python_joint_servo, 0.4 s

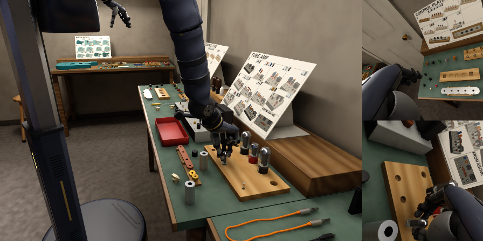R joints -11 82 -61 83 -79 -22 148, 270 -583 55, 5 -25 -97, 98 18 0, 14, tips 16 30 124, 24 59 125, 7 60 126, -10 40 63, -21 40 56. L joints 33 74 -18 129 63 -84 43, 459 330 454, 0 0 -100, -100 0 0, 96, tips 15 12 123, 21 -106 124, 4 -106 125, -13 -107 122, -28 -104 102. Torso joints 930. Base. Camera -291 -955 450, 64 66 -38, 72 -69 0
right.servo_j([-0.186, 1.424, -1.070, 1.447, -1.377, -0.385, 2.590])
right.gripper.move(0.014)
right.move_thumb(0.016, 0.030, 0.124)
right.move_index(0.024, 0.059, 0.125)
right.move_middle(0.007, 0.060, 0.126)
right.move_ring(-0.010, 0.040, 0.063)
right.move_little(-0.021, 0.040, 0.056)
left.servo_j([0.576, 1.284, -0.311, 2.256, 1.107, -1.471, 0.744])
left.gripper.move(0.096)
left.move_thumb(0.015, 0.012, 0.123)
left.move_index(0.021, -0.106, 0.124)
left.move_middle(0.004, -0.106, 0.125)
left.move_ring(-0.013, -0.107, 0.122)
left.move_little(-0.028, -0.104, 0.102)
torso.move(0.930)
base.move(0.000, 0.000, 0.000)

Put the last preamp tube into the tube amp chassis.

right.servo_j([-0.200, 1.484, -1.071, 1.511, -1.330, -0.398, 2.570])
right.gripper.move(0.000)
right.move_thumb(0.016, 0.044, 0.121)
right.move_index(0.023, 0.053, 0.123)
right.move_middle(0.006, 0.051, 0.122)
right.move_ring(-0.010, 0.041, 0.059)
right.move_little(-0.021, 0.040, 0.054)
